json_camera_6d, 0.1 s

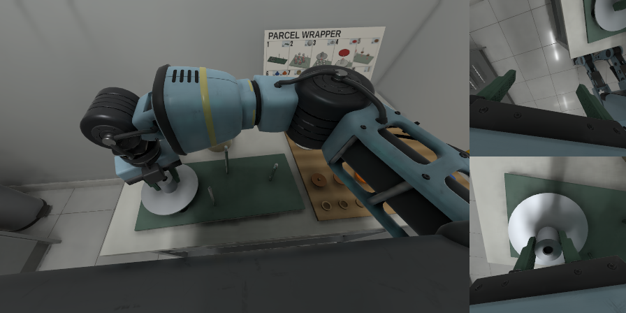R -177 65 406, 0 58 82, 89 -37 27, 40. L -420 53 185, 0 58 81, 91 33 -24, 110. Base. Head -5 54. Camera 442, 0 -58 -81
{"right": {"position": [-0.177, 0.065, 0.406], "rotation": [-0.463, -0.724, 0.512, 0.887, -0.375, 0.271], "gripper": 0.040}, "left": {"position": [-0.420, 0.053, 0.185], "rotation": [0.408, -0.742, 0.531, 0.913, 0.333, -0.236], "gripper": 0.110}, "base": [0.000, 0.000, 0.000], "head": [-0.080, 0.949]}

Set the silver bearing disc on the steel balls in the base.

{"right": {"position": [-0.177, 0.066, 0.408], "rotation": [-0.462, -0.724, 0.512, 0.887, -0.374, 0.271], "gripper": 0.000}, "left": {"position": [-0.420, 0.053, 0.185], "rotation": [0.408, -0.742, 0.531, 0.913, 0.333, -0.236], "gripper": 0.110}, "base": [0.000, 0.000, 0.000], "head": [-0.080, 0.949]}
